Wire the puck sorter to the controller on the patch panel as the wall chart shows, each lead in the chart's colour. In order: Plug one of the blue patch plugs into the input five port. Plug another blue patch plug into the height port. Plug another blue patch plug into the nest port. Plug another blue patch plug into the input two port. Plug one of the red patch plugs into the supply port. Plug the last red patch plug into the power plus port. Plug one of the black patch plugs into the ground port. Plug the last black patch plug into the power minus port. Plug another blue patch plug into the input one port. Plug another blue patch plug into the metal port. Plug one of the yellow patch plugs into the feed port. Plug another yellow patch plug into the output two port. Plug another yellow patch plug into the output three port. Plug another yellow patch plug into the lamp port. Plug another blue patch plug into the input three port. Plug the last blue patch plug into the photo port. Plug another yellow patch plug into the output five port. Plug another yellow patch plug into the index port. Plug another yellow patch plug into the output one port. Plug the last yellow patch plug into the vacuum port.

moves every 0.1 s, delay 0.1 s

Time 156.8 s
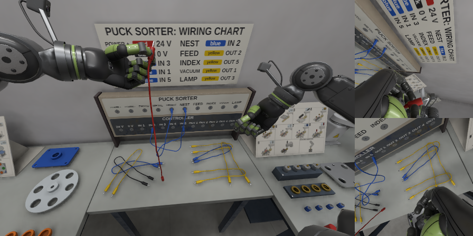C536 R546569329418549470531582548014t517527606i517567608m507543574r490540566l479540559e624555278 L490515328598480504491439421001t518466606i519445607m506455563r490456555l478458550e385533261 E483536

L529510506497496503500t501490495i502509495
L527511505497496502500
L523514504497496502500i502510494
L510519506496495503500t502489494i502511493e514481501
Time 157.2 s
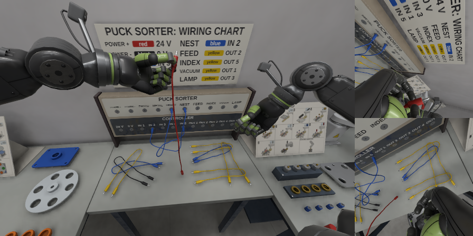C536 R546569329418549470531582548014t517527606i517567608m507543574r490540566l479540559e624555278 L502520332598484510498435424001t517466606i519445607m506455563r490456555l478458550e393523265 E483536

L496524509496495504500e506489498
L480524512495494505500
L468520514495493505500
L460515518495493504500
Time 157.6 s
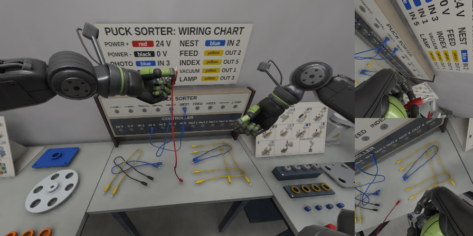C536 R546569329418549470531582548014t517527606i517567608m507543574r490540566l479540559e624555278 L496531338598492520509430429001t518466606i519445607m506455563r490456555l478458550e391521263 E483536

L457512521495493504500
L457516520494493505500
L458525516493492506500
L459537511491491506500
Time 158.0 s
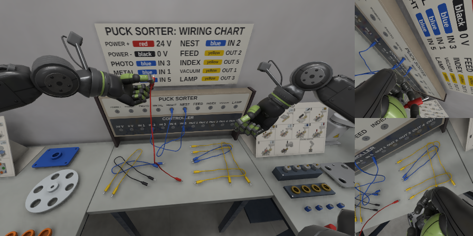C536 R546569329418549470531582548014t517527606i517567608m507543574r490540566l479540559e624555278 L478539347595501530521425437001t518466606i519445607m506455563r490456555l478458550e386528260 E483536

L459548507490489506500e490505490
L460553506490489507500e492504491
L461553506490489507500t502487493i503512492e494506495
L462554506489489506500t502486492i503514491e496508498
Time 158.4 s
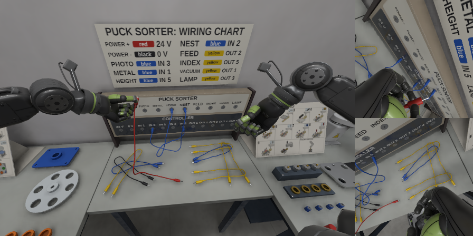C536 R546569329418549470531582548014t517527606i517567608m507543574r490540566l479540559e624555278 L460562351589515544537420453001t518465606i519445607m506455563r490456555l478458550e382531257 E483536

L463554505489488506500t501485492i503515490
L462554505488489506500t502484492
L461553506488489505500t502483491i504516489
L461554507488489504500t502485492i503515490e501513509
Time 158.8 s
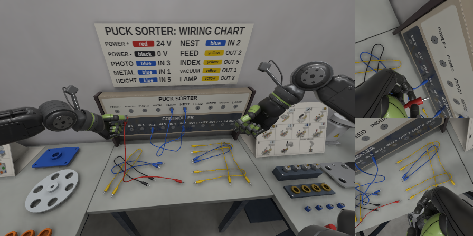C536 R546569329418549470531582548014t517527606i517567608m507543574r490540566l479540559e624555278 L444586354579530553549417475000t518465606i519444608m506455563r490456555l478458550e381536257 E483536

L463554508489489504500t501490495i502511493m500499499e503513511
L465553508489490504500e505516514
L468551508489491504500t502488494i503513492e507518516
L474541513491492503500t502486493i503514491m500500501
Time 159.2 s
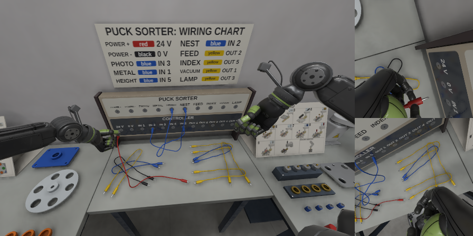C536 R546569329418549470531582548014t517527606i517567608m507543574r490540566l479540559e624555277 L429610358569544558556417496001t518465606i519444608m506454562r490456555l478458550e382543262 E483536

L481530518493494502500t502484491i504516489
L490517525t502483491
L497507528
L501502523
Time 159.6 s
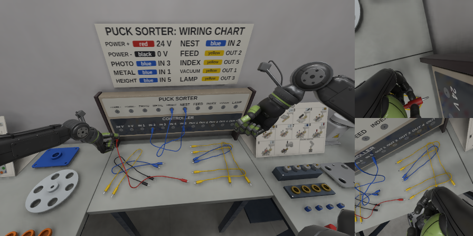C536 R546569329418549470531582548014t517527606i517567608m507543574r490540566l479540559e625555277 L423619368565548558557418504001t518465606i519444608m506455563r490456555l478458550e388551271 E483536

L501500514t501485492i503515490
L500499506t501487493i503514491
Lt501492496i502510494m500500499l501499500
Lt500493497i501508495
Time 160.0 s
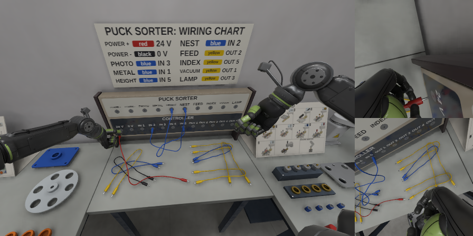C536 R546569329418549470531582548014t517527606i517567608m507543574r490540566l479540559e624555277 L424620373565548559557418504001t518465606i519444608m506454563r490456555l478458550e391552274 E483536

hold
Lt501493497
hold
L500498499
